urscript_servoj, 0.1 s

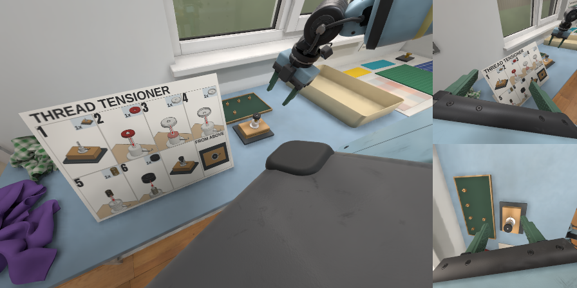R joints 52 125 -26 121 -71 58 112, 394 -511 931, 24 -8 -97, -96 9 -25, 66. L joints 89 56 -15 143 -97 65 3, 422 147 1109, 58 -76 -28, -80 -47 -38, 110. Torso joints 304. Base. Head -42 50. Camera 203 -52 1200, 48 -43 -76, -67 -74 0
servoj([0.9069, 2.1880, -0.4498, 2.1065, -1.2336, 1.0169, 1.9489]) # right
rq_move(102) # right
servoj([1.5612, 0.9854, -0.2596, 2.5001, -1.6860, 1.1263, 0.0554]) # left
rq_move(0) # left
set_torso([0.304])
set_base([0.000, 0.000, 0.0000])
set_head([-0.7340, 0.8710])

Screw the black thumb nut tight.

servoj([1.1030, 2.2171, -0.6337, 2.1268, -1.2570, 0.9502, 1.7494]) # right
servoj([1.5636, 0.9845, -0.2619, 2.5000, -1.6879, 1.1282, 0.0572]) # left
set_head([-0.7319, 0.8716])
